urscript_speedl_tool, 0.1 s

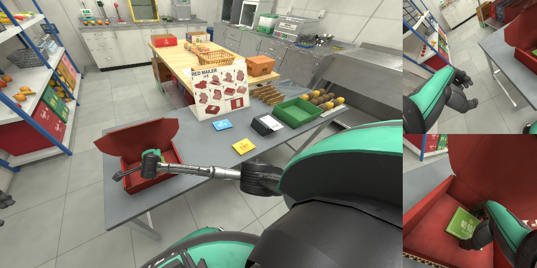R -215 568 320, -3 100 8, -43 -9 90, 69, tips 14 4 124, 21 88 125, 4 89 125, -13 89 121, -28 84 109. L -507 407 88, 18 98 7, 46 -2 -89, 36, tips 15 -21 124, 21 -72 125, 4 -73 125, -13 -73 122, -27 -75 110. Base. Head -28 44. Camera 589, 2 73 68, 100 -3 0

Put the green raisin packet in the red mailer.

speedl(in_tool([0.000, 0.000, 0.000, 0.00, 0.00, 0.00]), a=5) # right
rq_move(111) # right
set_thumb([-0.011, -0.155, 0.012]) # right
set_index([-0.004, 0.080, 0.002]) # right
set_middle([0.002, 0.055, 0.009]) # right
set_ring([-0.002, 0.017, 0.000]) # right
set_little([0.000, 0.000, 0.000]) # right
speedl(in_tool([0.000, 0.000, 0.000, 0.00, 0.00, 0.00]), a=5) # left
rq_move(159) # left
set_thumb([0.000, 0.000, 0.000]) # left
set_index([0.000, 0.000, 0.000]) # left
set_middle([0.000, 0.000, 0.000]) # left
set_ring([0.000, 0.000, 0.000]) # left
set_little([0.000, 0.000, 0.000]) # left
set_base([0.000, 0.000, 0.00])
set_head([0.00, 0.00])
